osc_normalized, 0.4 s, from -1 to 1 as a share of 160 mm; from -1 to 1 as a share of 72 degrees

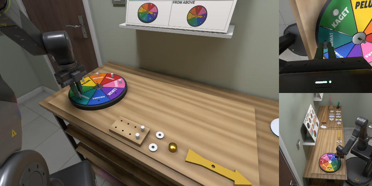R 182 425 73, 0 0 -100, 82 57 0, 12. Base. Camera 241 -153 444, 30 73 -61, 91 -41 -5

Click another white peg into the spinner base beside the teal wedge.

[-0.007, -0.009, -0.068, 0.000, 0.000, 0.000, 1.00, 0.000, 0.000, 0.000]
